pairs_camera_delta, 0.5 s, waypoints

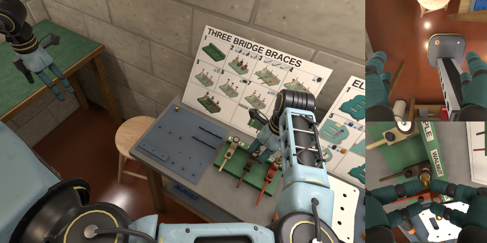R 243 94 692, -3 59 81, 77 -50 40, 8, tips 19 -12 109, 19 12 110, -19 13 109, -19 -12 109. L -404 -112 695, -2 59 81, 86 43 -29, 112, tips 19 66 131, 19 -66 131, -19 -66 131, -19 66 131. Base. Camera 1553, 2 -59 -81

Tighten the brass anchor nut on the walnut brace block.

R: position x=+6 y=-18 z=+13 rotation rx=+2.2 ry=-43.3 rz=-59.4 grip=-1 thumb thumb_x=+0 thumb_y=+0 thumb_z=+0 index index_x=+0 index_y=+0 index_z=-1 middle middle_x=+0 middle_y=+0 middle_z=+0 ring ring_x=+0 ring_y=+0 ring_z=+0 | L: position x=-1 y=+0 z=+0 rotation rx=+0.1 ry=+0.0 rz=+0.0 | base forward=+0 left=+0 turn_left=+0.0
